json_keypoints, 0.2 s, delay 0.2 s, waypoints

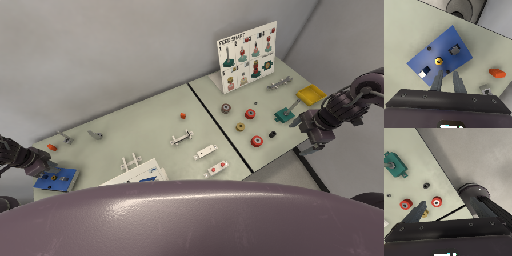R 360 -421 193, 0 0 -100, -100 0 0, 110. L 288 602 66, 0 0 -100, 74 67 0, 25. Base. Camera 119 0 723, 48 -1 -88, -1 -100 0
{"right": {"points": [359.8, -421.0, 313.3, 424.6, -421.1, 193.2, 294.6, -420.6, 193.3]}, "left": {"points": [287.8, 602.3, 186.3, 304.3, 617.2, 66.3, 271.3, 587.3, 66.3]}, "base": [0.0, 0.0, 0.000]}

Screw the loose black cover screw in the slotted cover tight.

{"right": {"points": [360.0, -421.7, 313.1, 424.7, -420.7, 193.0, 294.7, -421.3, 193.3]}, "left": {"points": [287.8, 602.3, 180.3, 304.3, 617.2, 60.3, 271.2, 587.4, 60.3]}, "base": [-0.2, 0.1, 0.000]}
